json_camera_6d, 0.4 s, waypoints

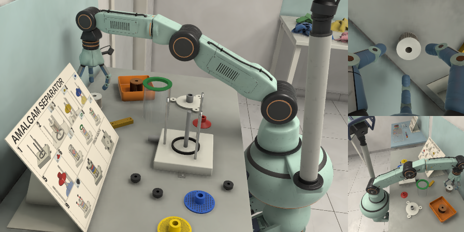R -311 -120 1324, -7 86 51, 31 51 -81, 76, tips 0 -46 146, 40 23 146, -40 23 146. Base. Camera 685, 7 -86 -51
{"arm": {"position": [-0.311, -0.120, 1.324], "rotation": [0.949, -0.096, 0.300, 0.307, 0.505, -0.807], "gripper": 0.076, "thumb": [0.000, -0.046, 0.146], "index": [0.040, 0.023, 0.146], "middle": [-0.040, 0.023, 0.146]}, "base": [0.000, 0.000, 0.000]}

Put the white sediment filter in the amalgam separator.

{"arm": {"position": [-0.308, -0.099, 1.333], "rotation": [0.949, -0.092, 0.302, 0.306, 0.503, -0.808], "gripper": 0.077, "thumb": [0.000, -0.046, 0.146], "index": [0.040, 0.023, 0.146], "middle": [-0.040, 0.023, 0.146]}, "base": [0.000, 0.000, 0.000]}
